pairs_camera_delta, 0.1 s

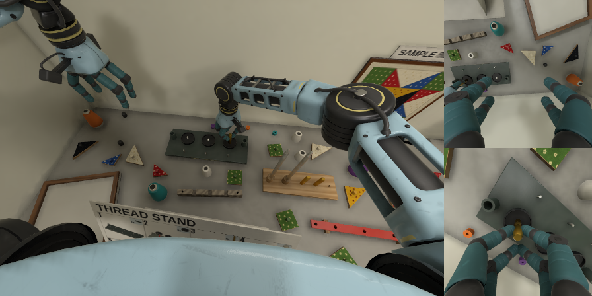R 22 -58 682, 0 52 86, -86 45 -27, 7, tips 19 -11 130, 19 11 130, -19 4 131, -19 -5 130. L -282 -132 437, 1 51 86, -98 -18 11, 80, tips 18 48 131, 19 -48 131, -19 -49 131, -19 48 131. Base. Head 5 59. Camera 620, 0 -51 -86

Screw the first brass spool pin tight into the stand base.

R: position x=+4 y=-2 z=+1 rotation rx=+0.2 ry=+6.7 rz=+11.1 grip=-7 thumb thumb_x=+0 thumb_y=+22 thumb_z=-12 index index_x=+0 index_y=-36 index_z=-25 middle middle_x=+0 middle_y=-36 middle_z=-28 ring ring_x=+0 ring_y=+36 ring_z=-28 | L: position x=+0 y=+0 z=+0 grip=+1 thumb thumb_x=+0 thumb_y=+0 thumb_z=+0 index index_x=+0 index_y=+0 index_z=+0 middle middle_x=+0 middle_y=+0 middle_z=+0 ring ring_x=+0 ring_y=+0 ring_z=+0 | base forward=+0 left=+0 turn_left=+0.0
